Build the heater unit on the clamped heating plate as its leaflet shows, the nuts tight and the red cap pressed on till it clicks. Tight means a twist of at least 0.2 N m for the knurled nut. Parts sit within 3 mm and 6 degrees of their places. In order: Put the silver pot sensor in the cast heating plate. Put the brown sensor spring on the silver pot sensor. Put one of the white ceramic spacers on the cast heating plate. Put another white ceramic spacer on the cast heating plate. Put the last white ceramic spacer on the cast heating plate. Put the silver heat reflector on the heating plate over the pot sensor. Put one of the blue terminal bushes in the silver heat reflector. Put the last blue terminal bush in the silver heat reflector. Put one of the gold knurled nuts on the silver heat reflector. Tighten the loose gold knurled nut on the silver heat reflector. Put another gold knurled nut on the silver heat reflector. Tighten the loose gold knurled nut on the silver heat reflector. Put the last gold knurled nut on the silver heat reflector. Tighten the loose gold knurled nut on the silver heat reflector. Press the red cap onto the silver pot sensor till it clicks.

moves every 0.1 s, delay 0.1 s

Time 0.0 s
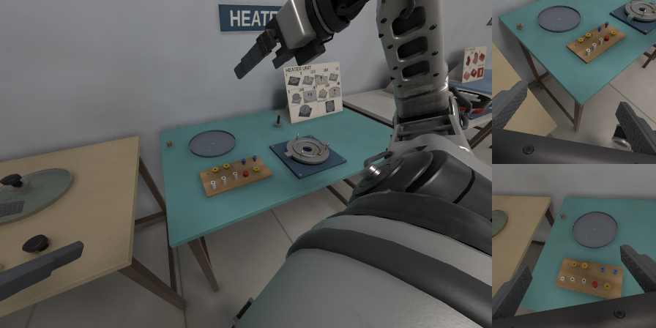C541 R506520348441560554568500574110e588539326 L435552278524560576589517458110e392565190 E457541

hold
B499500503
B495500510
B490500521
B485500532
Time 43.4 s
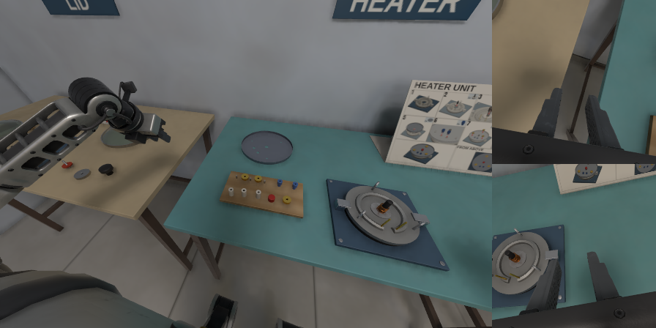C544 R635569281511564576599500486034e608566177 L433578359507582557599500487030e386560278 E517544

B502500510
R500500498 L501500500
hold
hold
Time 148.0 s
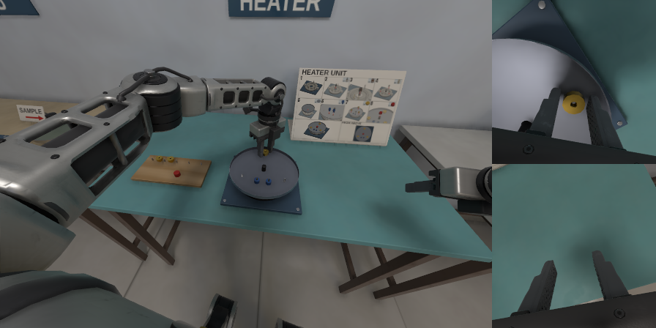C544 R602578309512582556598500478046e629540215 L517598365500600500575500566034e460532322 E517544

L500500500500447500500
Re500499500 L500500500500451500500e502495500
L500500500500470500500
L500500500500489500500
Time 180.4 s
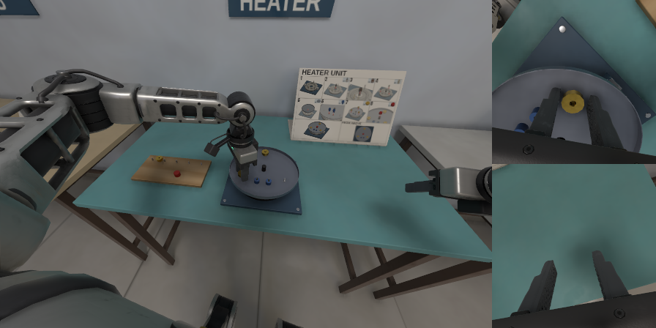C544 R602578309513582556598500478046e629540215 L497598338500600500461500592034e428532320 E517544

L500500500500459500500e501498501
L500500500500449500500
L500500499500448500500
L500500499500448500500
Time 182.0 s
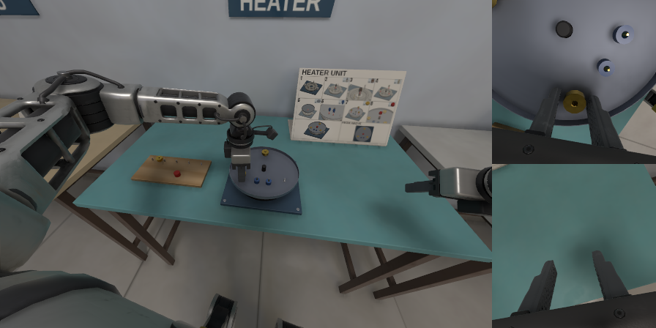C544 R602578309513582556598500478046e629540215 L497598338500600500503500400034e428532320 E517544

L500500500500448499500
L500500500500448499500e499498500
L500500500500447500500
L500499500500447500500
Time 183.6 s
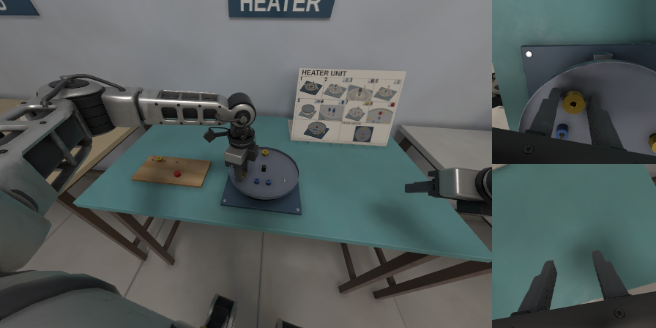C544 R602578309512582556598500478046e629541215 L497598338500600501537500593034e428534320 E517544

hold
hold
L500500500500504499500
L500500500500522500500
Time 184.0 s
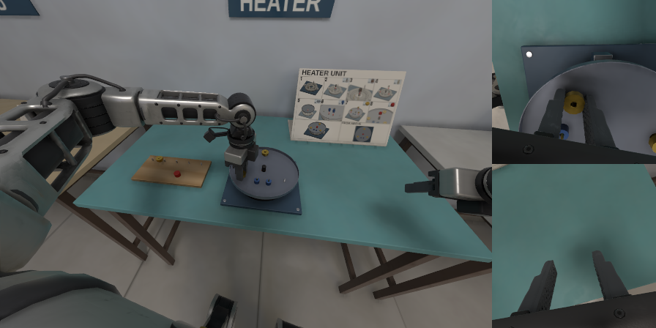C544 R602578309512582556598500478046e629541215 L497598338500600501537500593023e428534320 E517544

L500500500500541500500
L500500500500551500500
L500500500500553500500e499496500
L500500500500552500500
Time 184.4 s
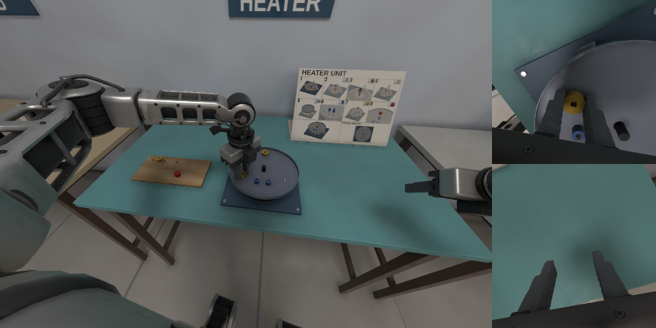C544 R602578309512582556598500478046e629541215 L497598338500600500578500563023e427534320 E517544

L500500500500552500500
L500500500500553501500
L500500500501553501500
L499500500501552500500
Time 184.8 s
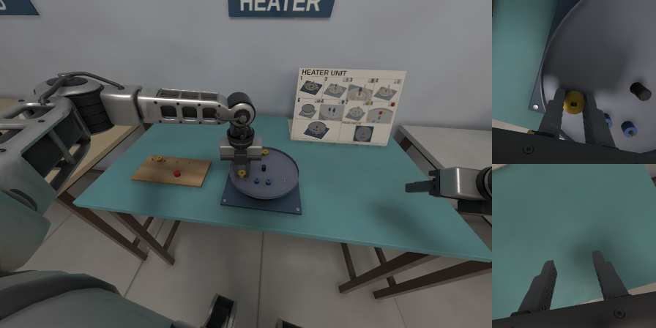C544 R602578309513582556598500478046e629540215 L497598338500600500599500489023e428533320 E517544

L499500500500552500500
L499500500500553501500e501495501
L499500500500553501500
L499500500500552501500
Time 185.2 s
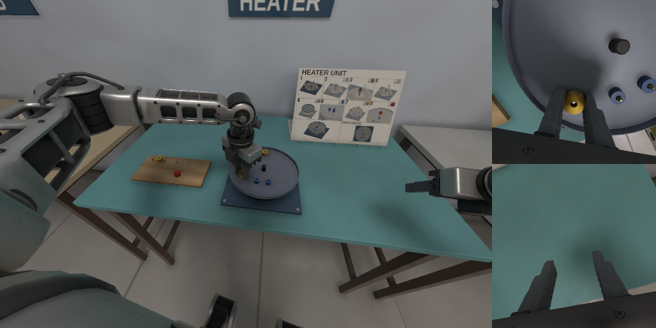C544 R602578309512582556598500478046e629540215 L497598338501600500563500422023e428532320 E517544

L499500500501552501500
L499500501501552501500
L499500501501553501500
L499500501501553501500
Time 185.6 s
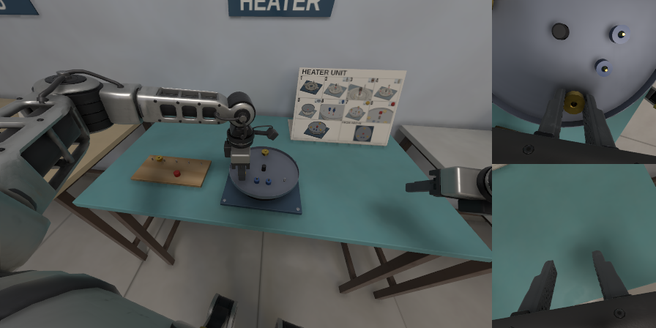C544 R602578309512582556598500478046e629540215 L497598338501600500499500400023e428532320 E517544

L499500501501552501500
L499499501501552501500e499496500
L499499501501553500500
L499499501501553500500
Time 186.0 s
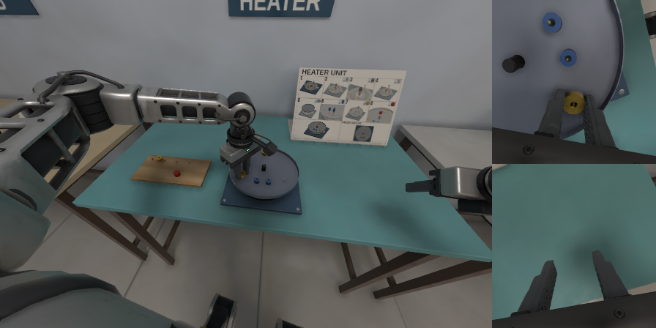C544 R602578309512582556598500478046e629540215 L497598338500600500429500430023e428532320 E517544

L499499501501552501500
L499499501501552501500
L499499501501552500500
L499499501500552500500e501497501
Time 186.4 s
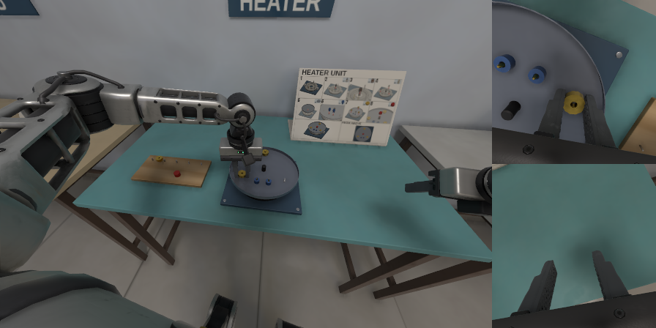C544 R602578309512582556598500478046e629540215 L497598338500600500401500510023e428532320 E517544

L500499501501553501500
L500499501501553501500
L500499501500549500500
L500499501500530500500
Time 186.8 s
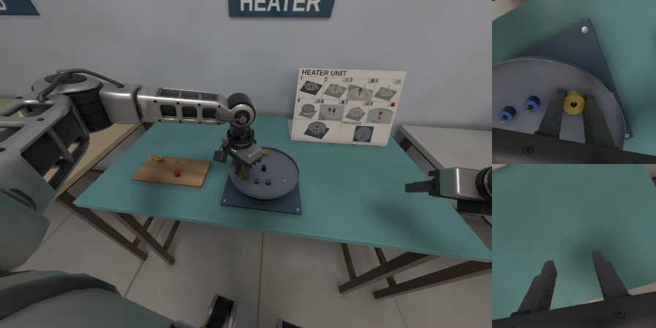C544 R602578309513582556598500478046e629540215 L497598338500600500437500578023e428532320 E517544

L500499501501511500500
hold
hold
L500499501500500500514
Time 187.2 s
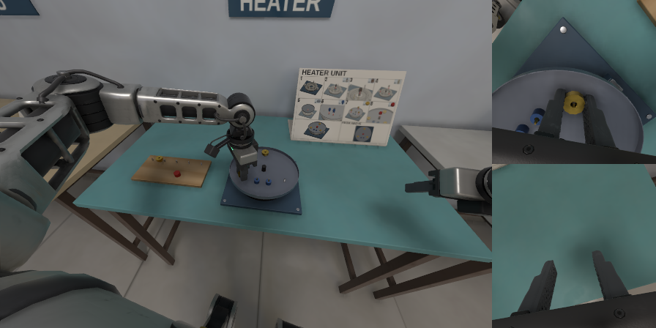C544 R602578309512582556598500478046e629540215 L497598338500600500461500592023e428532320 E517544

L500499501500500500511
hold
hold
L500501500501496500500
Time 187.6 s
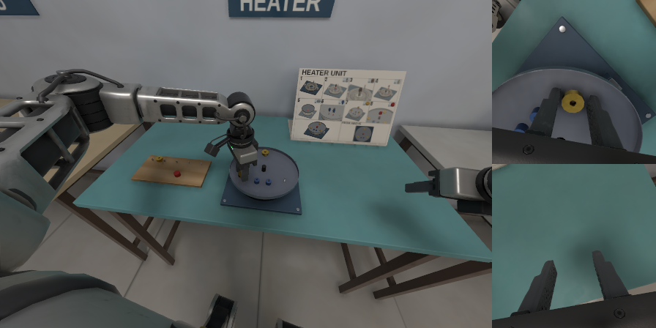C544 R602578309513582556598500478046e629540215 L497598338500600500461500592034e428532320 E517544

L500500500500478500500
L500500499500459500500
L500500499500449500500e501498501
L500500500500448500500
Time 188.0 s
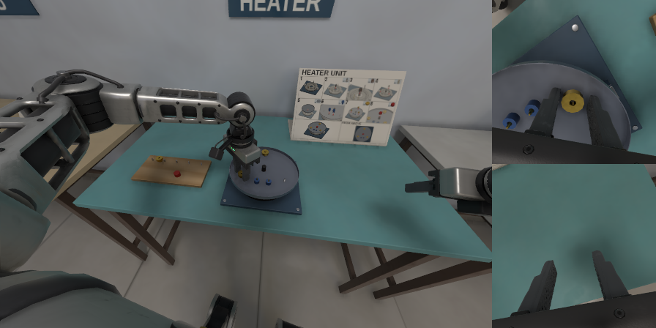C544 R602578309512582556598500478046e629540215 L497598338500600501434500575034e428532320 E517544

L500500500500448499500
L500501500500447499500
L500500500500447500500
L500500500500448500500e501498501
